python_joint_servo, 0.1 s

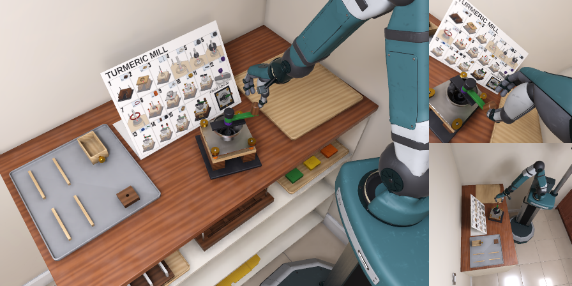R joints 68 18 135 -11 5, 246 -413 233, 6 1 -100, 30 -95 1, 41, tips 15 19 124, 24 75 125, 6 75 125. Torso joints 861. Base. Camera 485 351 1029, -10 -61 -78, -99 17 -1
arm.servo_j([1.188, 0.308, 2.357, -0.183, 0.095])
arm.gripper.move(0.041)
arm.move_thumb(0.015, 0.019, 0.124)
arm.move_index(0.024, 0.075, 0.125)
arm.move_middle(0.006, 0.075, 0.125)
torso.move(0.861)
base.move(0.000, 0.000, 0.000)

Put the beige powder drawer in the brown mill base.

arm.servo_j([1.188, 0.309, 2.356, -0.184, 0.096])
arm.move_index(0.023, 0.075, 0.125)
base.move(0.000, 0.000, 0.011)
